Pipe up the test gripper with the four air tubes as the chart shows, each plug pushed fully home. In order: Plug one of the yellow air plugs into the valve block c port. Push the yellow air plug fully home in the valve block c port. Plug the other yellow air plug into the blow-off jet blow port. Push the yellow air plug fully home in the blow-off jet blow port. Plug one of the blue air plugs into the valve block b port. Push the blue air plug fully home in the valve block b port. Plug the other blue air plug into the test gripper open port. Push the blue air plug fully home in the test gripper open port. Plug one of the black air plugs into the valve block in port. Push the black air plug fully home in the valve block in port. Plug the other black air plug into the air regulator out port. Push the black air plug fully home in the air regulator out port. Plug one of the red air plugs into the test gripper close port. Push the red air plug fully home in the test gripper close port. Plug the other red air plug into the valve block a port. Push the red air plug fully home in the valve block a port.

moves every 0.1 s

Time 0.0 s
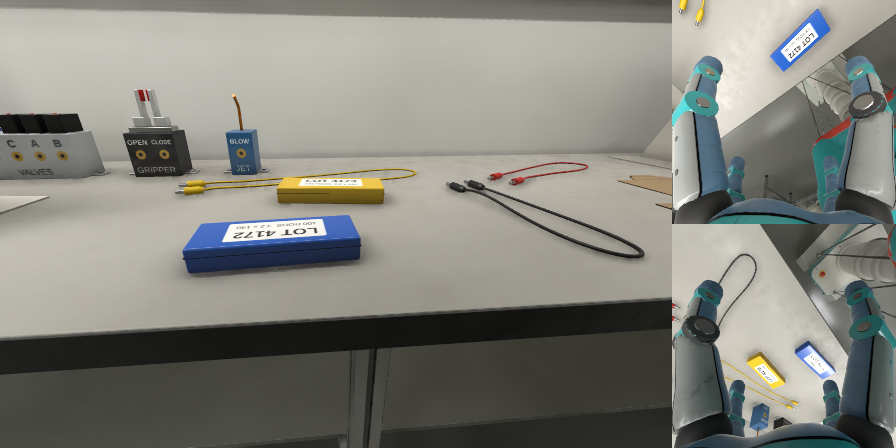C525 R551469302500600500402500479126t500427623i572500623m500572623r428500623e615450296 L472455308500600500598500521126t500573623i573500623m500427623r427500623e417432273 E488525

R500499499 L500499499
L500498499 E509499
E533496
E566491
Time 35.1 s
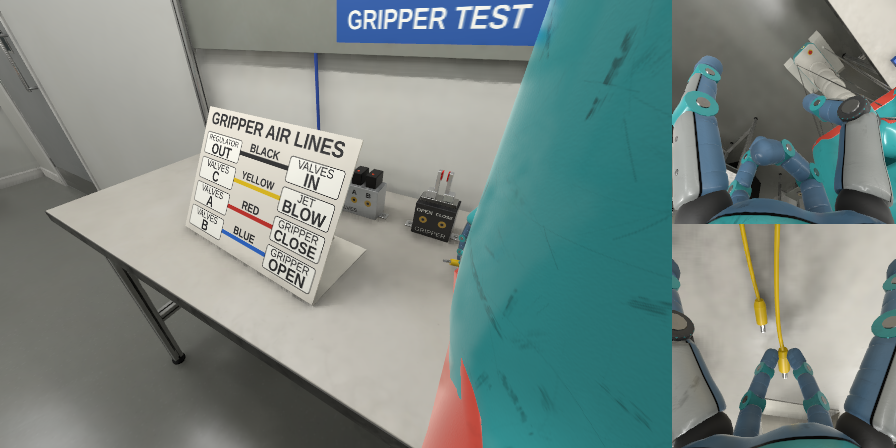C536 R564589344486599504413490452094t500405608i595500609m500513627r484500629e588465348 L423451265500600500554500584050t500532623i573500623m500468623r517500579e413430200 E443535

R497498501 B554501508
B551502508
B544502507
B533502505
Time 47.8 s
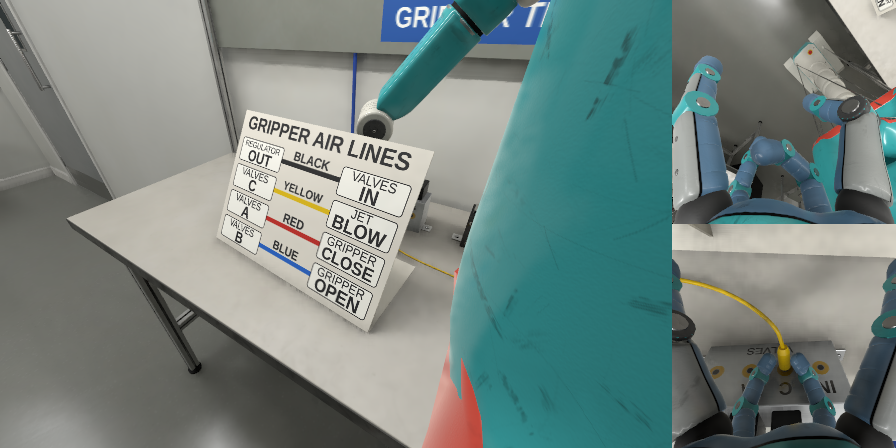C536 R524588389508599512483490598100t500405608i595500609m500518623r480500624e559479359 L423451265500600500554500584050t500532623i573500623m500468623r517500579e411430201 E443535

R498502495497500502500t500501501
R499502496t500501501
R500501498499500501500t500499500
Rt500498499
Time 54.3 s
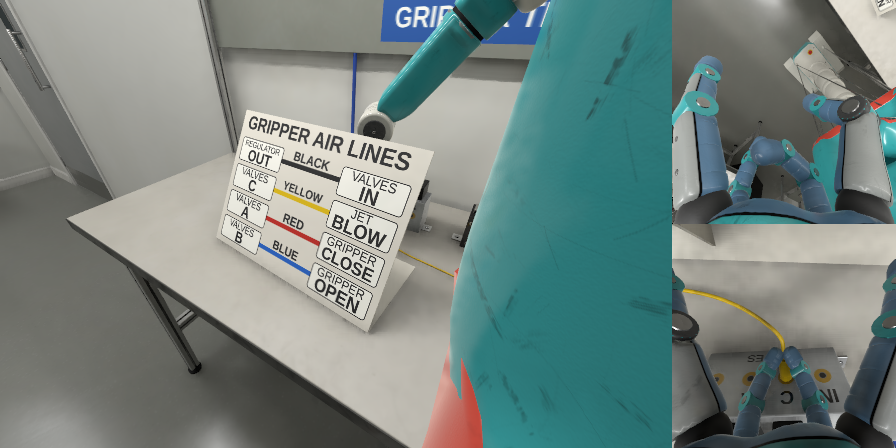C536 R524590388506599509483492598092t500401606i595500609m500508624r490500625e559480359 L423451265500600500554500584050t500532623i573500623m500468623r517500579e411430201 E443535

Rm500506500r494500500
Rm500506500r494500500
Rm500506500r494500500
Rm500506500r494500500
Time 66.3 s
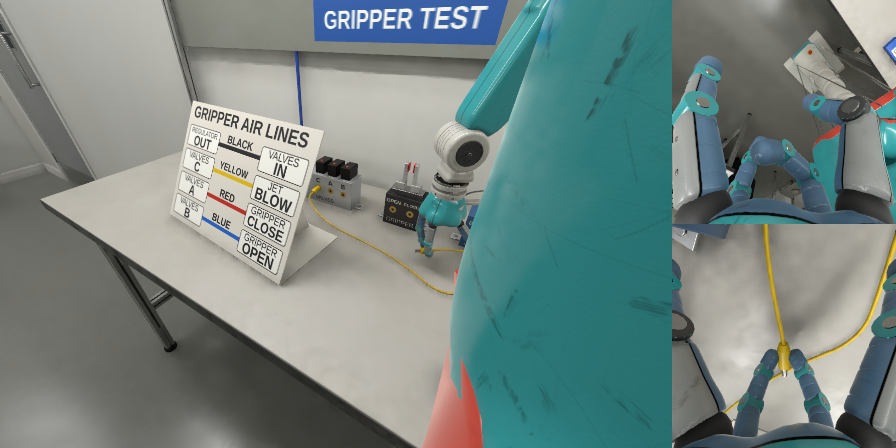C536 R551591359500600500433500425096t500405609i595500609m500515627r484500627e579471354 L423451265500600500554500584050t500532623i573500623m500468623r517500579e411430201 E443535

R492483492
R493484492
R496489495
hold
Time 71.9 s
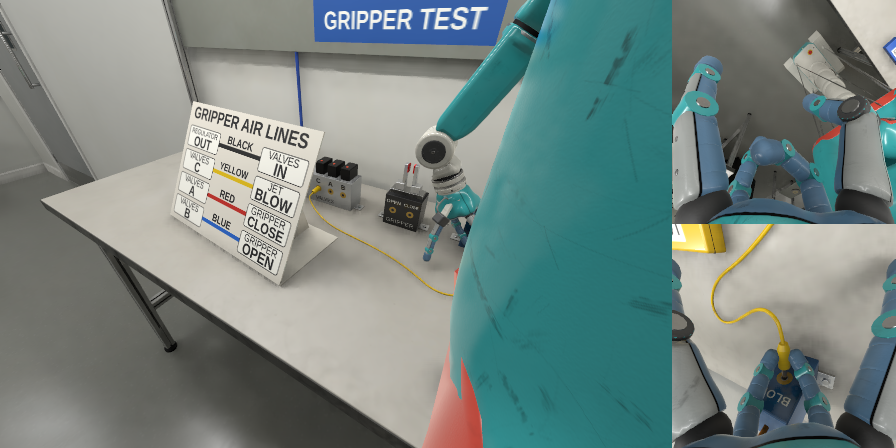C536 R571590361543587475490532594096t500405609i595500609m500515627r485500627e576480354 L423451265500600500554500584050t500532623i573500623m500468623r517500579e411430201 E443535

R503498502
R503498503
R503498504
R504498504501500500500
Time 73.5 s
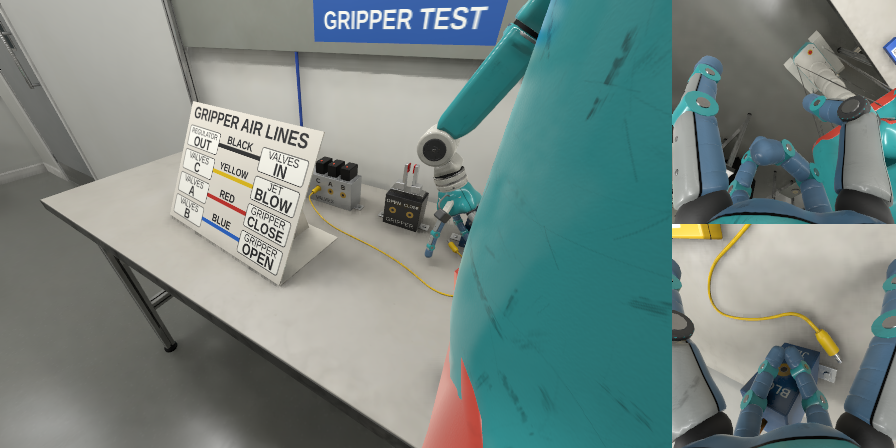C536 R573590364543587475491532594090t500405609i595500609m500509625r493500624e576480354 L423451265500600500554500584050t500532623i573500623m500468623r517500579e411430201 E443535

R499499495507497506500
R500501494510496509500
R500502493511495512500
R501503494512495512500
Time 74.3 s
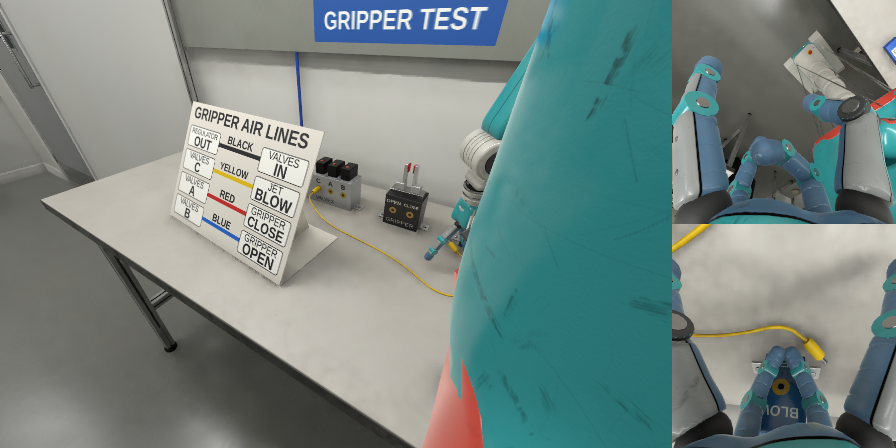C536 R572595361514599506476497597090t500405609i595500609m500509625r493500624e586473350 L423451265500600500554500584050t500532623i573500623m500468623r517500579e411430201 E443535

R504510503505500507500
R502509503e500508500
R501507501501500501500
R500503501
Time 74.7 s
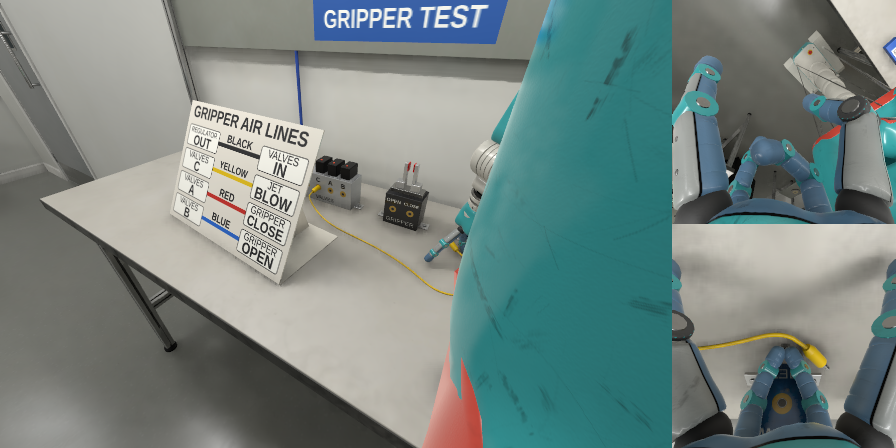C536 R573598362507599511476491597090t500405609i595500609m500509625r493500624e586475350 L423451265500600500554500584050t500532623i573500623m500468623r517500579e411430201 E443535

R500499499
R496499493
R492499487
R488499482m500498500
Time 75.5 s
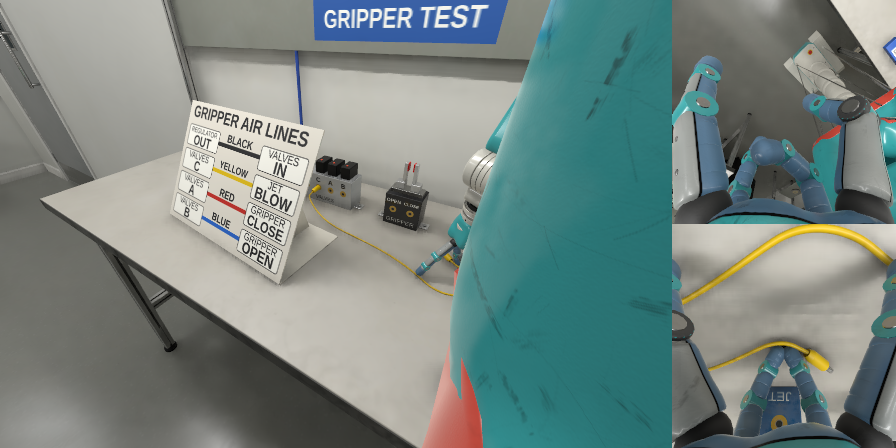C536 R565599352507599511476491597088t500405609i595500609m500507625r493500625e587478349 L423451265500600500555500584050t500532623i573500623m500468623r517500579e411430201 E443535

R494498492m500495498
R497496495
R500493499
R502487501
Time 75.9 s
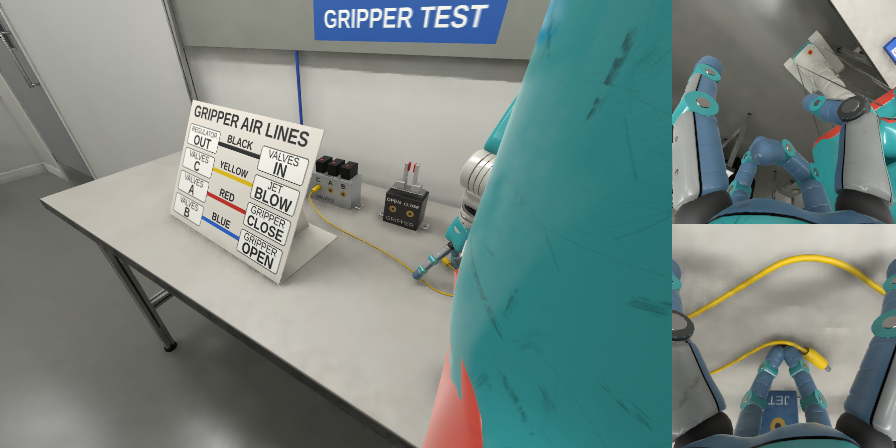C536 R564597350507599511476491597088t500405609i595500609m500507625r492500625e587477349 L423451265500600500554500584050t500532623i573500623m500468623r517500579e411430201 E443535

R502482502
R502482503
R502486502
hold
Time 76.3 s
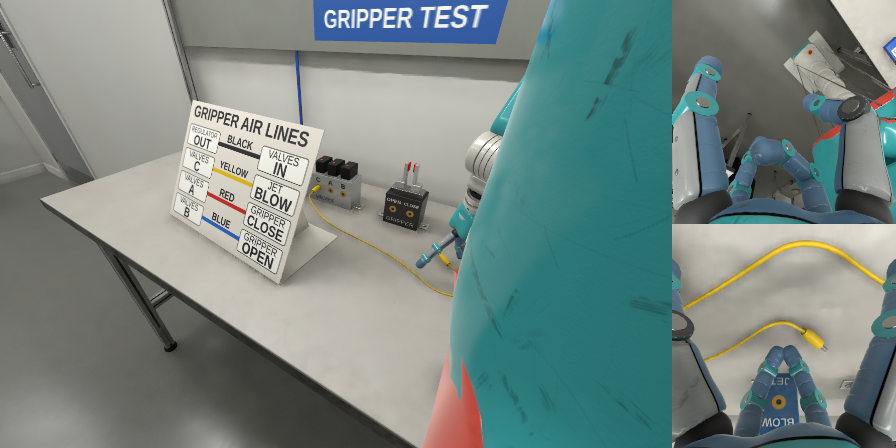C536 R564591351507599511476491597087t500405609i595500609m500507625r492500625e588471349 L423451265500600500554500584050t500532623i573500623m500468623r517500579e411430201 E443535

R501497500
hold
hold
Rm500506500r494500500
hold
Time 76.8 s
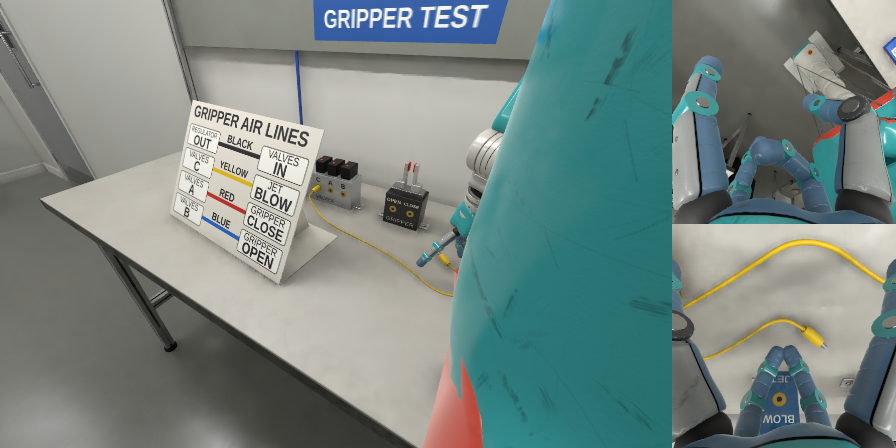C536 R565591351507599511476491597088t500405609i595500609m500507625r491500625e588470349 L423451265500600500554500584050t500532623i573500623m500468623r517500579e411430201 E443535

Rm500506500r494500500
Rm500506500r494500500
Rm500506500r494500500
Rm500506500r494500500
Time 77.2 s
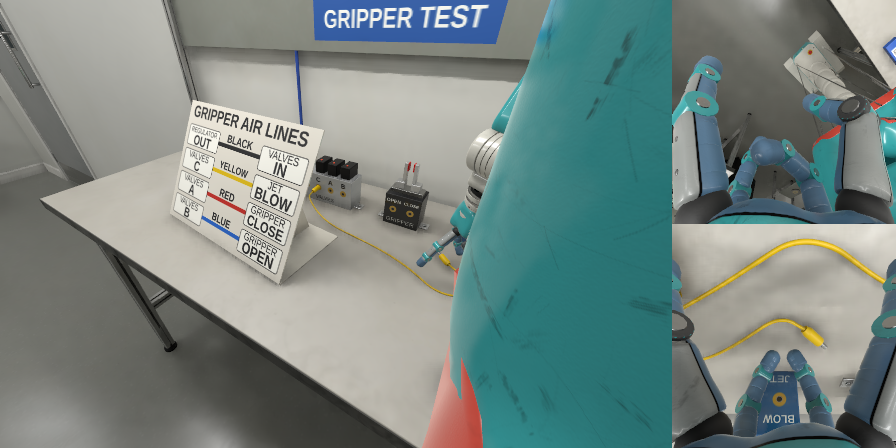C536 R565591351507599511476491597095t500405609i595500609m500514624r484500624e588470349 L423451265500600500554500584050t500532623i573500623m500468623r517500579e411430201 E443535

Rm500506500r494500500
Rm500506499r494500499
Rm500506499r494500499
Rm500506499r494500499
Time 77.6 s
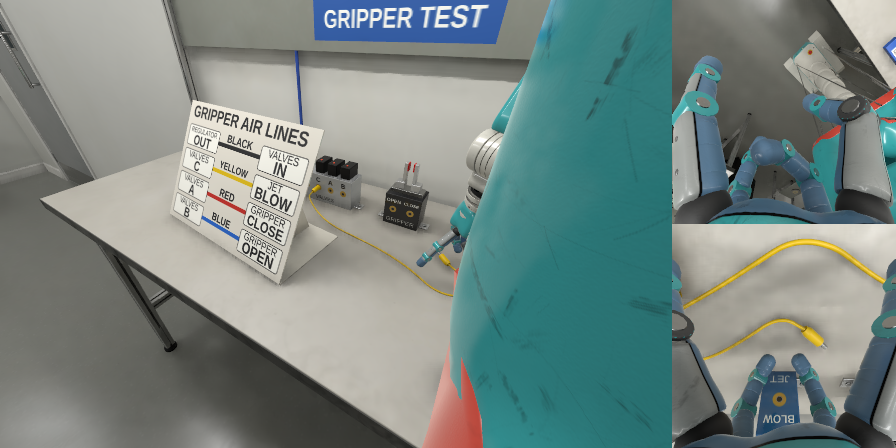C536 R565591351507599511476491597101t500405609i595500609m500521624r478500624e588470349 L423451265500600500554500584050t500532623i573500623m500468623r517500579e411430201 E443535

Rm500507500r494500500
Rm500506500
R500498500500499500500
R499499500500495500500
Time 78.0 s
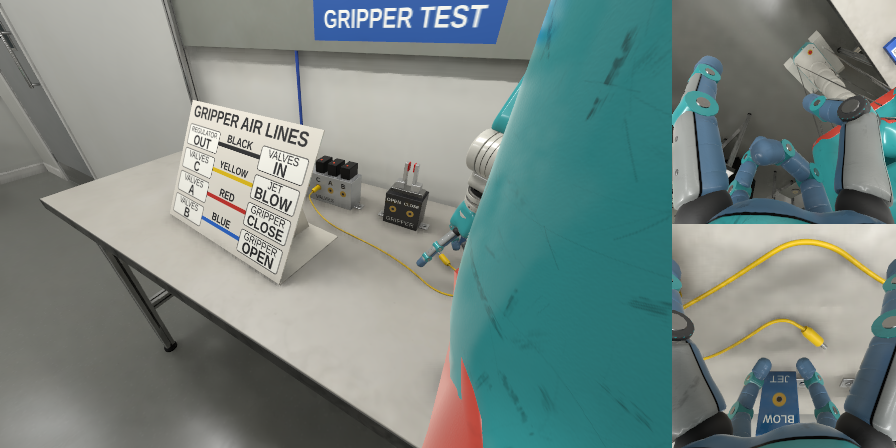C536 R565591351507599511476491597108t500405609i595500609m500527623r473500623e588470349 L423451265500600500554500584050t500532623i573500623m500468623r517500579e411430201 E443535

R498500501500491500500
R498500501500487501500
R498500501500484501500
R498501501500483500500
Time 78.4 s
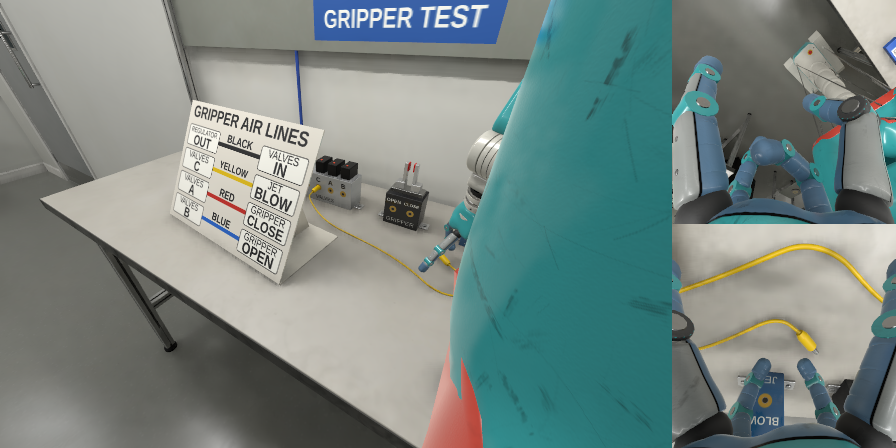C536 R564591352505599512458491591109t500405609i595500609m500528623r472500623e588471349 L423451265500600500554500584050t500532623i573500623m500468623r517500579e411430201 E443535

R496501501500482500500
R497501502501482500500
R498501502501483500500
R498501501500483500500
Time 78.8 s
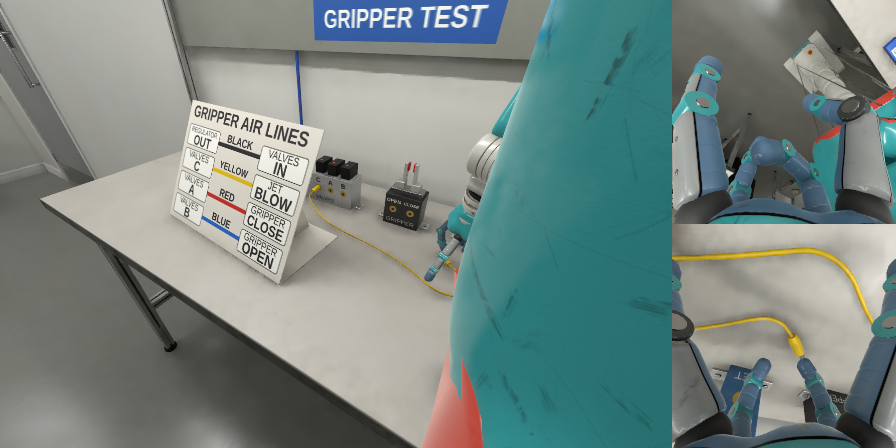C536 R562593353501599514436490576109t500405609i595500609m500528623r472500623e587472349 L423451265500600500554500584050t500532623i573500623m500468623r517500579e411430201 E443535

R497501502500483500500
R497501502500482500500e495500503
R498501501500483500500
R498500501500487500500
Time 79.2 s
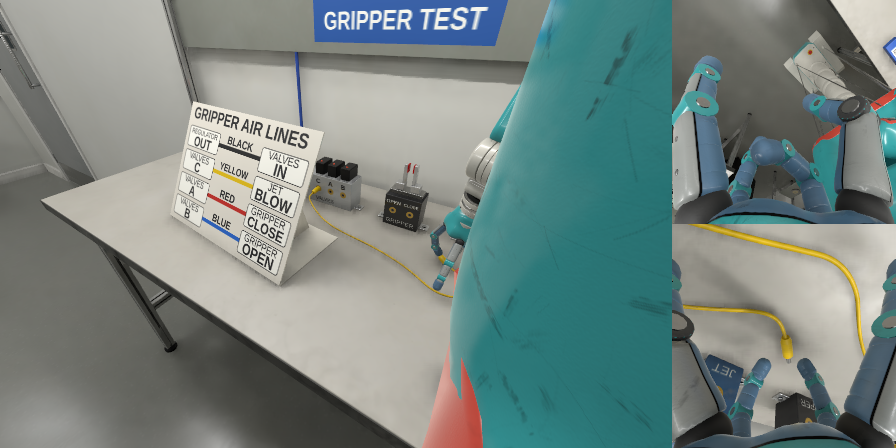C536 R561595353498599513418490557109t500405609i595500609m500528623r472500623e586473350 L423452265500600500555500584050t500532623i573500623m500468623r517500579e411430201 E443535

R500500500500491500500
hold
R500498500500499500500
hold
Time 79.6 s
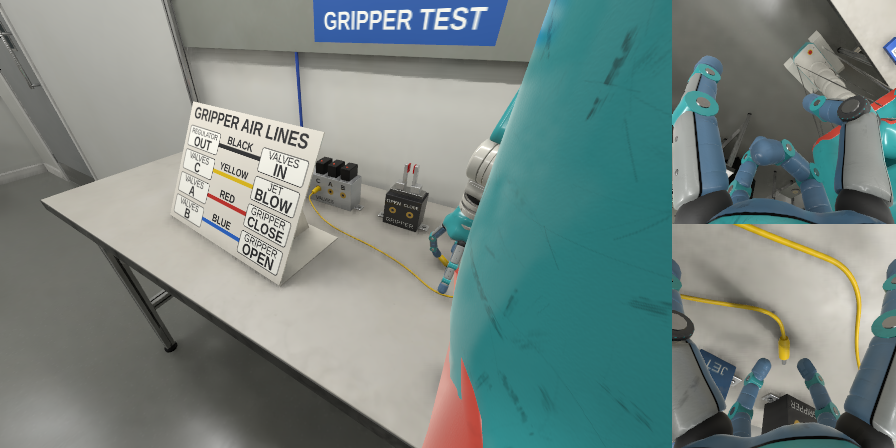C536 R560595354497599513414491550109t500405609i595500609m500528623r472500623e586473350 L423452265500600500554500584050t500532623i573500623m500468623r517500579e411430201 E443535

hold
R501502499
R501506499
R500507499
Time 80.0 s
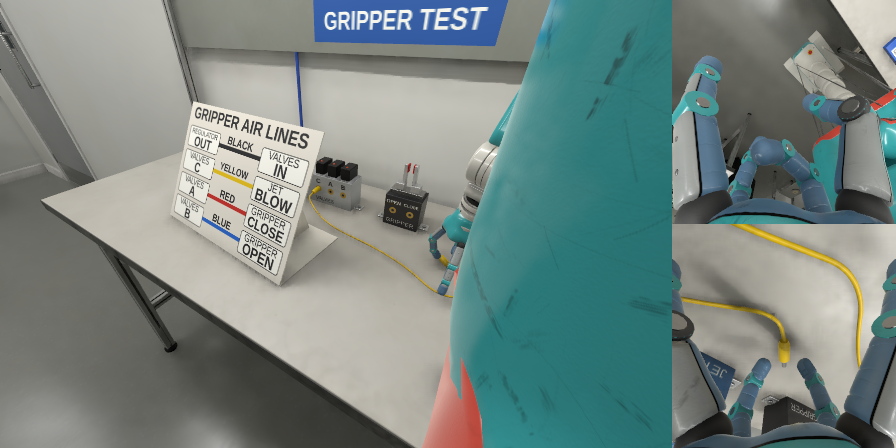C536 R560596353497599513414491550109t500405609i595500609m500528623r472500623e585475350 L423452265500600500554500584050t500532623i573500623m500468623r517500579e411430201 E443535

R500507499
R501507499
R501506499
R501503499
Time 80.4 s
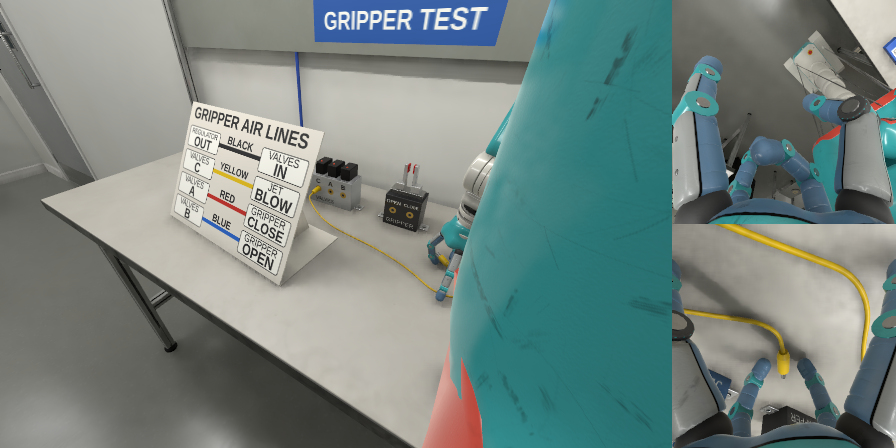C536 R560600353497599513414491550109t500405609i595500609m500528623r472500623e585478350 L423452265500600500554500584050t500532623i573500623m500468623r517500579e411430201 E443535

hold
hold
Rm500492500r503500500
Rm500494501r506500501
Rm500494501
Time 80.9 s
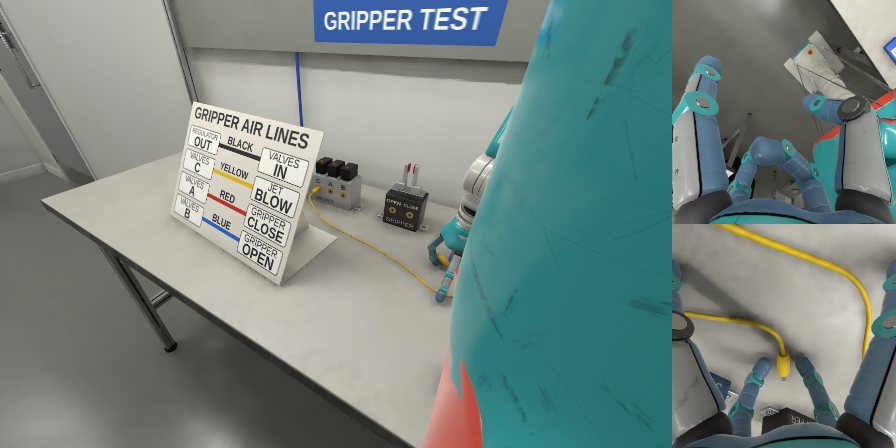C536 R560600353497599513414491550105t500405609i595500609m500525624r474500624e585478350 L423452265500600500554500584050t500532623i573500623m500468623r517500579e411430201 E443535

Rm500494501r506500501
Rm500494501r506500501
Rm500494501r506500501
Rm500494501r506500501
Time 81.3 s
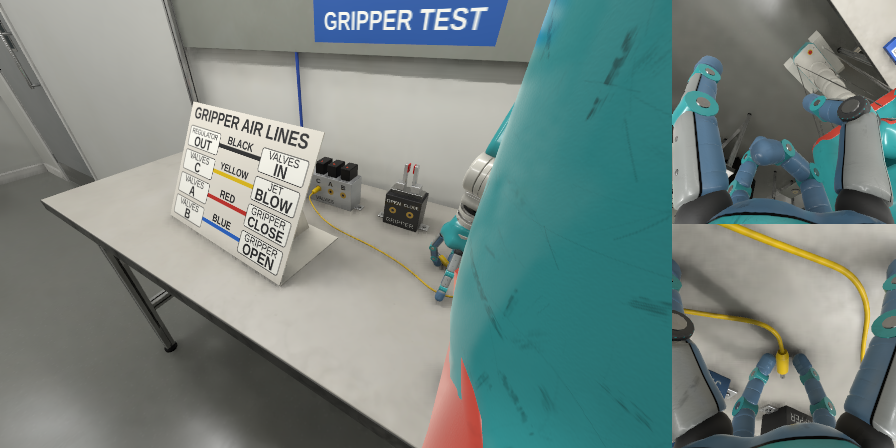C536 R560600353496599513414490550102t500405609i595500609m500521626r480500625e585478350 L423452265500600500554500584050t500532623i573500623m500468623r517500579e411430201 E443535

Rm500494500r506500500
Rm500494500r506500500
Rm500494500r506500500
hold
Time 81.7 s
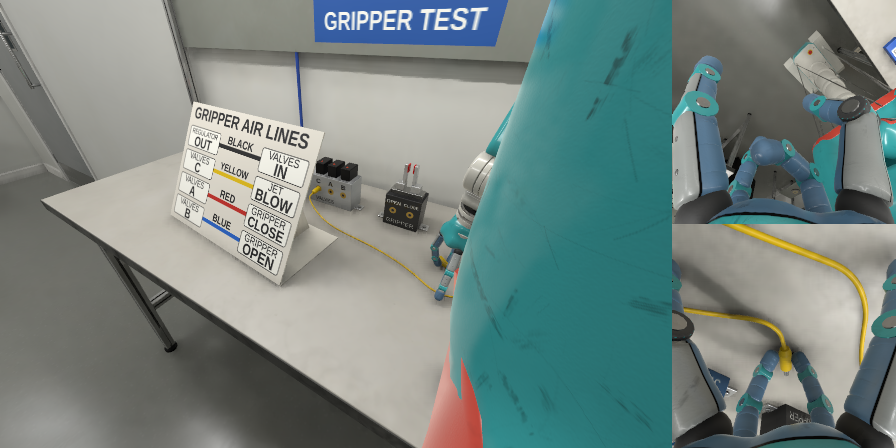C536 R560599354496599514414490550100t500405609i595500609m500519627r485500626e585478350 L423452265500600500554500584050t500532623i573500623m500468623r517500579e411430201 E443535

hold
R503495499
R503487499
R501482501500503499500m500495499r504500499
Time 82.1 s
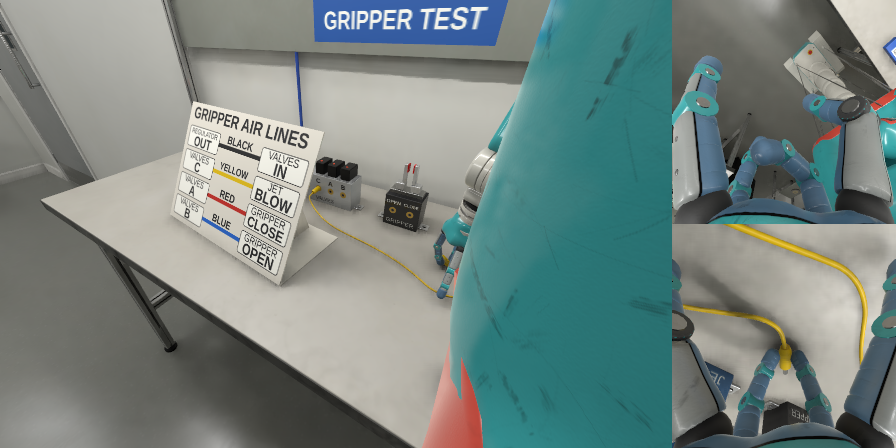C536 R560597353497599513414490550099t500405609i595500609m500518628r485500627e586475350 L423452265500600500554500584050t500532623i573500623m500468623r517500579e411430201 E443535

R501483499500506497500m500494499
R502487499500510496500m500493498
R503490500500514495500m500492498
R505493500500516495500
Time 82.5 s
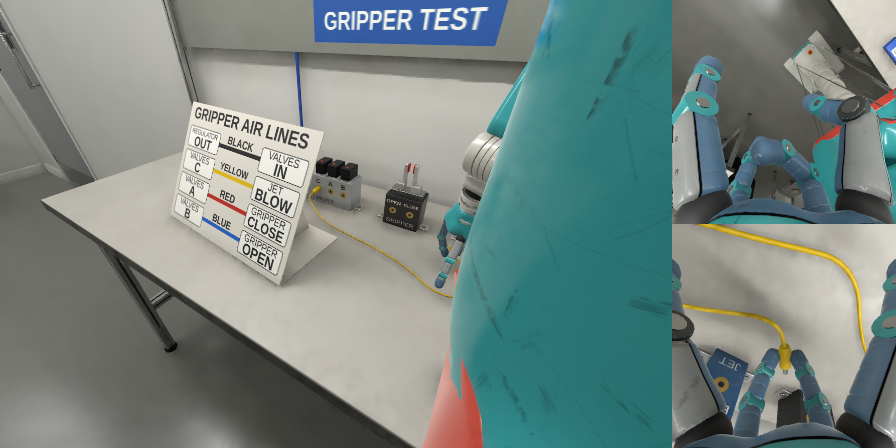C536 R561592353504599513422495562098t500405609i595500609m500517628r486500627e585471350 L423452265500600500554500584050t500532623i573500623m500468623r517500579e411430201 E443535

R506493501501516494500
R507494502501516494500
R507495502500516494500
R508496502500516494500
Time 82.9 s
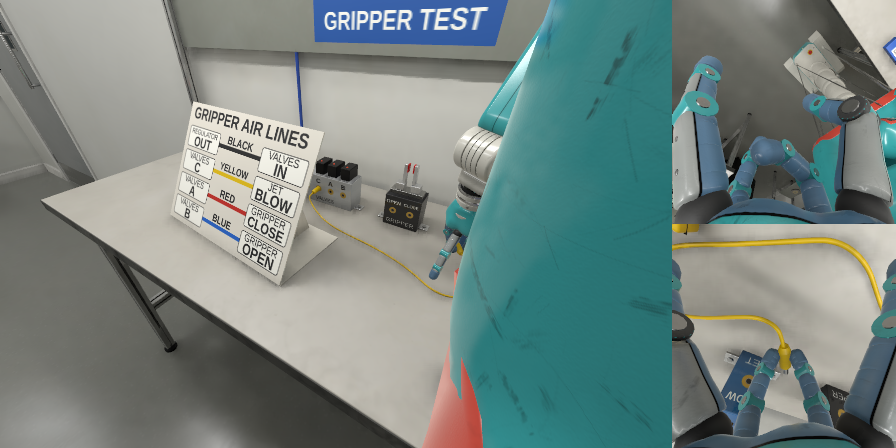C536 R564590354516598511439501579097t500405609i595500609m500517628r485500627e585471351 L423452265500600500554500584050t500532623i573500623m500468623r517500579e411430201 E443535

R507497503501516495500
R507498503500516495500
R507499504499517496500
R506499507499517496500
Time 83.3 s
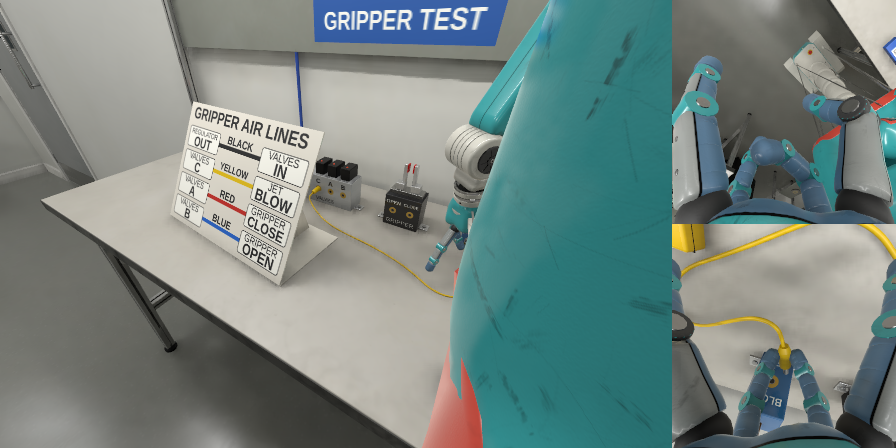C536 R568589355525597506461505592097t500405609i595500609m500517628r485500627e584471351 L423452265500600500554500584050t500532623i573500623m500468623r517500579e411430201 E443535

R506499508499516497500
R506499508499512498500
R505499506500508498500
R502499503500505499500
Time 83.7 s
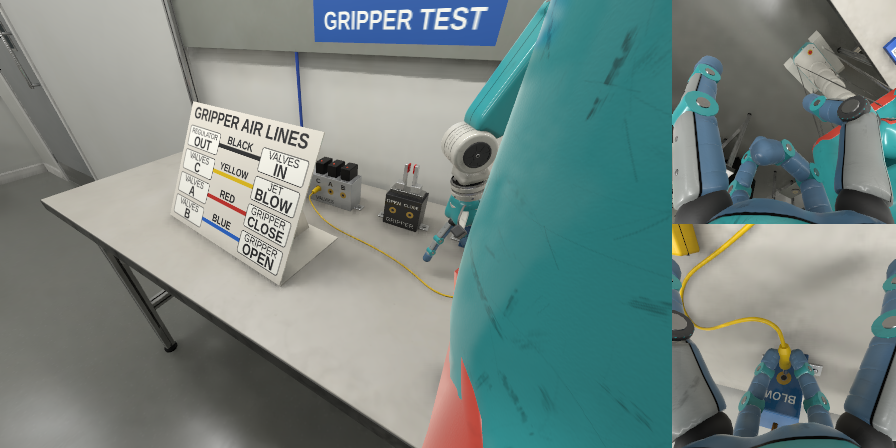C536 R570590358529596500479507597097t500405609i595500609m500517628r485500627e583472352 L423452265500600500554500584050t500532623i573500623m500468623r517500579e411430201 E443535

R501499500
hold
hold
hold
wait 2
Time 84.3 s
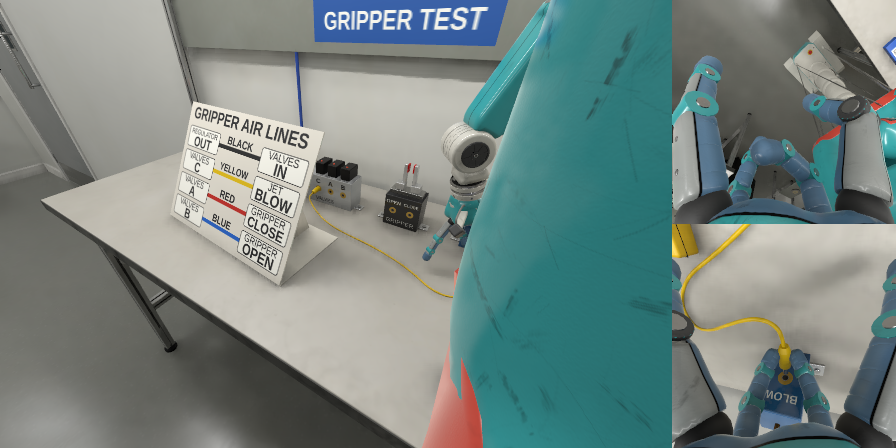C536 R570590359530596499481507598097t500405609i595500609m500517628r485500627e583472352 L423452265500600500554500584050t500532623i573500623m500468623r517500579e411430201 E443535

R502498499
hold
hold
hold
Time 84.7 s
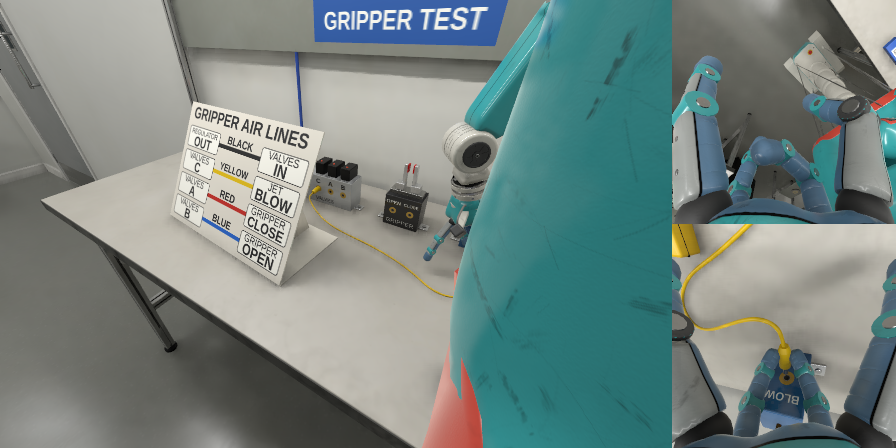C536 R570590358530596499481507598097t500405609i595500609m500517628r485500627e583472352 L423452265500600500554500584050t500532623i573500623m500468623r517500579e411430201 E443535

R501498502499500501500
R501497504497501502500
R502497504
R502498503
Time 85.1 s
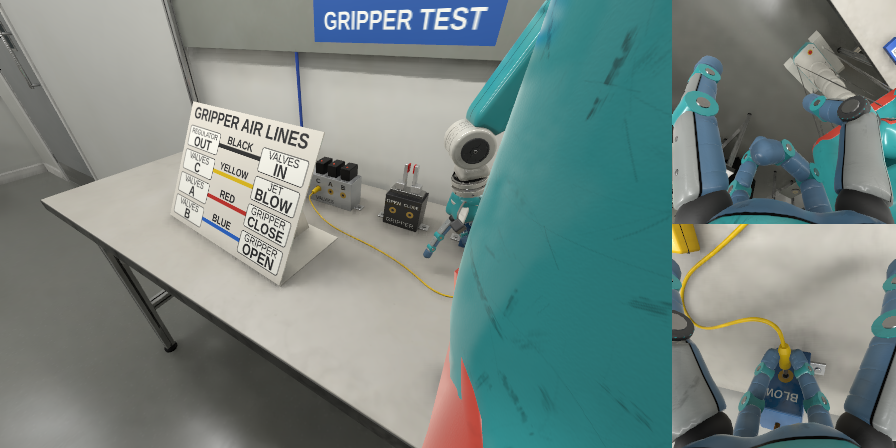C536 R571589360528596496481510598097t500405609i595500609m500517628r485500627e583471352 L423452265500600500554500584050t500532623i573500623m500468623r517500579e411430201 E443535

R502499502
R502499502
R502498502
R502498502
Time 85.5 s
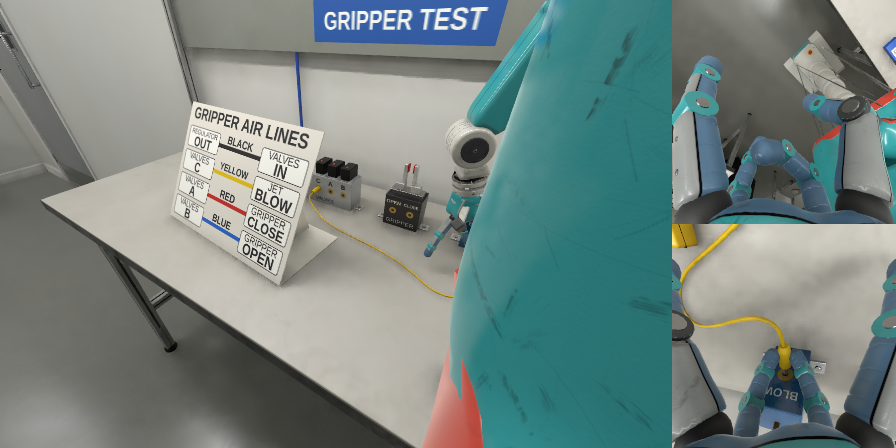C536 R571590360528596496481510598097t500405609i595500609m500516628r485500627e583472352 L423452265500600500554500584050t500532623i573500623m500468623r517500579e411430201 E443535

R502498502
R502499503
hold
hold
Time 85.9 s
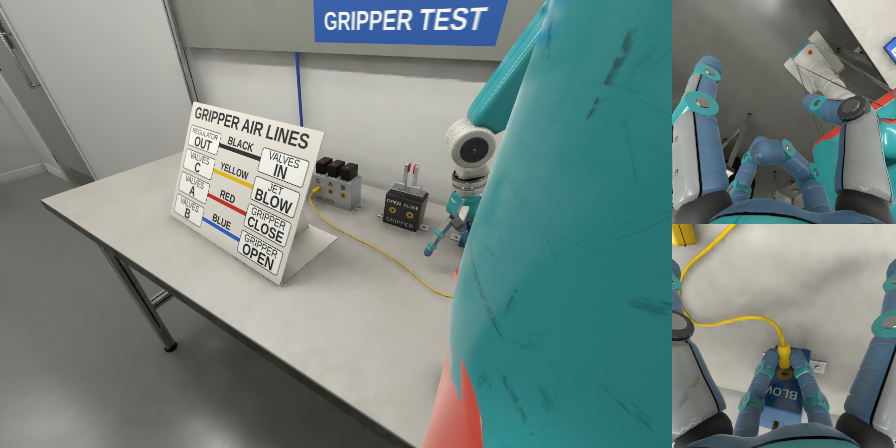C536 R571590361528596496481510598096t500405609i595500609m500516628r486500627e583472352 L423452265500600500554500584050t500532623i573500623m500468623r517500579e411430201 E443535

Rm500493498
Rm500492498
Rm500491497
R502498500
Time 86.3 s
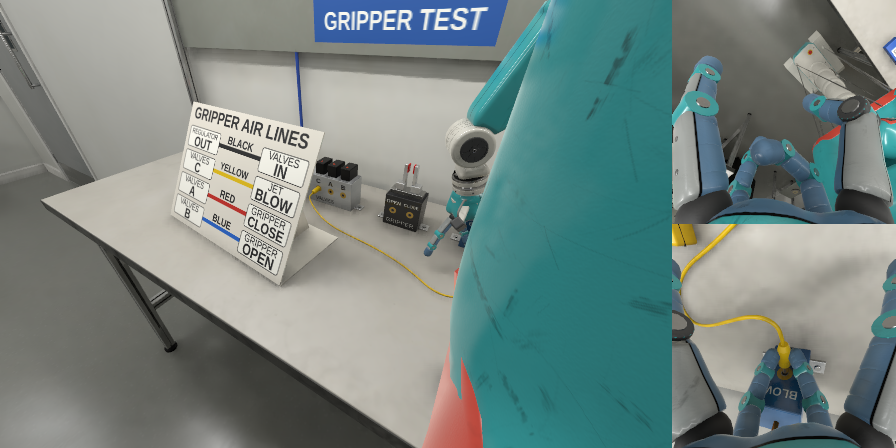C536 R571590361528596496481510598096t500405609i595500609m500515628r485500627e583472352 L423452265500600500554500584050t500532623i573500623m500468623r517500579e411430201 E443535

R501498498m500491497
R500497498r505500498
R500497499
R500497500
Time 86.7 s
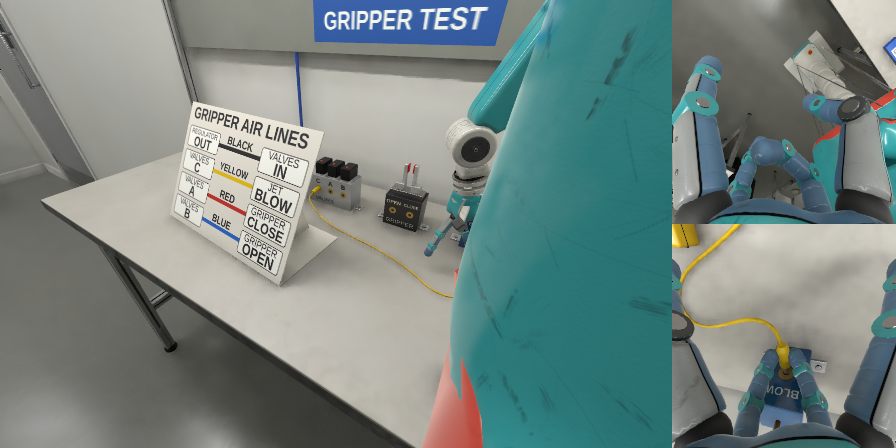C536 R571589360528596496481510598095t500405609i595500609m500515628r484500628e583471351 L423452265500600500554500584050t500532623i573500623m500468623r517500579e411430201 E443535

hold
R501499501
R501499502
R502498502
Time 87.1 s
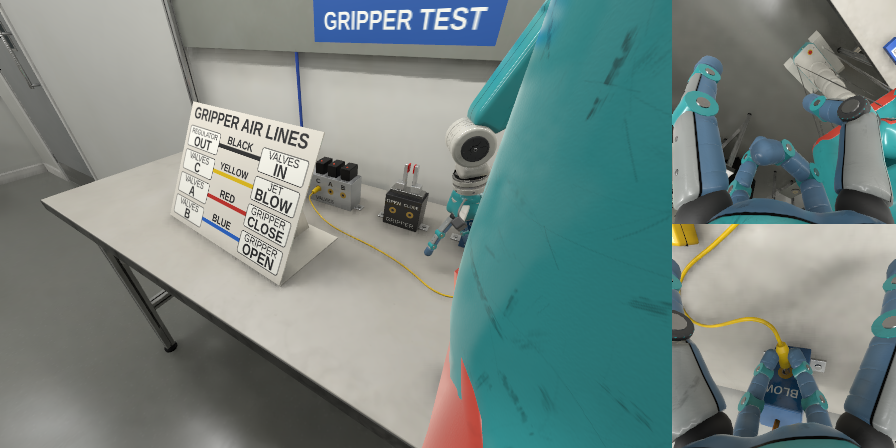C536 R571589361528596496481510598095t500405609i595500609m500514628r484500628e583471352 L423452265500600500554500584050t500532623i573500623m500468623r517500579e411430201 E443535

R502498502
hold
hold
hold
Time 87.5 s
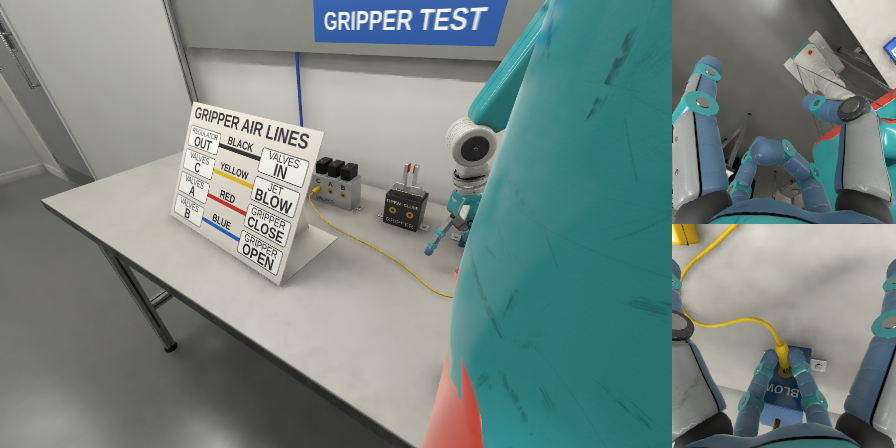C536 R572589361528596496481510598094t500405609i595500609m500513628r484500628e583471352 L423452265500600500554500584050t500532623i573500623m500468623r517500579e411430201 E443535

R500498500
R499498498
R498498497
R498499496
